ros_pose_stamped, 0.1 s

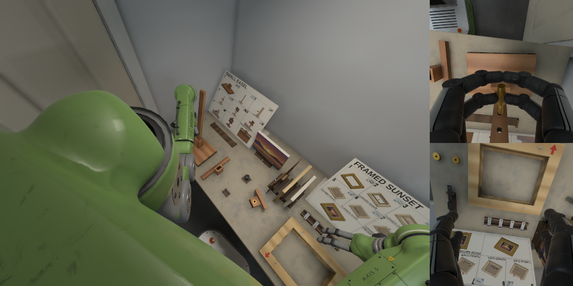R 375 -262 210, 0 0 -100, 0 100 0, 126, tips 18 -74 147, 18 74 147, -18 74 147, -18 -74 147. L 386 506 158, -13 0 -99, 9 100 -1, 0, tips 19 7 130, 18 -4 130, -18 -11 130, -18 12 130. Base. Head 42 55. Camera 86 51 853, 42 38 -82, 66 -75 0
right_pose: {position: {x: 0.3753, y: -0.2620, z: 0.2099}, orientation: {x: 0.000, y: -1.000, z: 0.000, w: 0.000}}
right_gripper: {position: 0.1261}
right_thumb: {thumb_x: 0.0184, thumb_y: -0.0738, thumb_z: 0.1467}
right_index: {index_x: 0.0184, index_y: 0.0736, index_z: 0.1467}
right_middle: {middle_x: -0.0184, middle_y: 0.0736, middle_z: 0.1467}
right_ring: {ring_x: -0.0184, ring_y: -0.0736, ring_z: 0.1467}
left_pose: {position: {x: 0.3858, y: 0.5060, z: 0.1578}, orientation: {x: -0.047, y: -0.997, z: 0.002, w: 0.067}}
left_gripper: {position: 0.0000}
left_thumb: {thumb_x: 0.0185, thumb_y: 0.0070, thumb_z: 0.1299}
left_index: {index_x: 0.0184, index_y: -0.0041, index_z: 0.1301}
left_middle: {middle_x: -0.0184, middle_y: -0.0113, middle_z: 0.1302}
left_ring: {ring_x: -0.0184, ring_y: 0.0116, ring_z: 0.1300}
base: {forward: 0.0000, left: 0.0000, turn_left: 0.000}
head: {pan: 0.726, tilt: 0.965}

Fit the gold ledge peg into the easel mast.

right_pose: {position: {x: 0.3753, y: -0.2629, z: 0.2096}, orientation: {x: 0.000, y: -1.000, z: 0.000, w: 0.001}}
left_pose: {position: {x: 0.3918, y: 0.5047, z: 0.1521}, orientation: {x: -0.047, y: -0.997, z: -0.003, w: 0.065}}
left_thumb: {thumb_x: 0.0185, thumb_y: -0.0014, thumb_z: 0.1244}
left_index: {index_x: 0.0184, index_y: 0.0095, index_z: 0.1206}
left_middle: {middle_x: -0.0184, middle_y: 0.0020, middle_z: 0.1218}
left_ring: {ring_x: -0.0184, ring_y: -0.0018, ring_z: 0.1217}
base: {forward: 0.0000, left: 0.0002, turn_left: 0.000}
